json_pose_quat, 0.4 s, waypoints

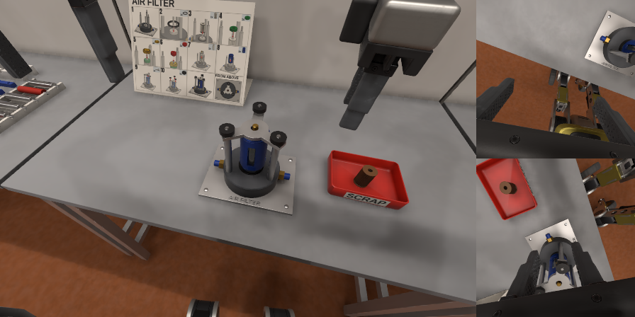R 349 -124 267, 0 0 -100, -95 33 0, 44. L 331 230 314, 0 0 -100, 0 -100 0, 110. Base. Head 5 50. Camera 117 7 425, 64 6 -77, 9 -100 0
{"right": {"position": [0.349, -0.124, 0.267], "rotation": [0.001, 0.580, -0.815, 0.001], "gripper": 0.044}, "left": {"position": [0.331, 0.230, 0.314], "rotation": [0.001, 1.000, 0.000, 0.000], "gripper": 0.110}, "base": [0.000, 0.000, 0.000], "head": [0.086, 0.873]}

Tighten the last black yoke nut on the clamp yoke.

{"right": {"position": [0.344, -0.136, 0.268], "rotation": [0.006, 0.687, -0.726, 0.003]}, "left": {"position": [0.331, 0.229, 0.314]}, "head": [0.086, 0.871]}
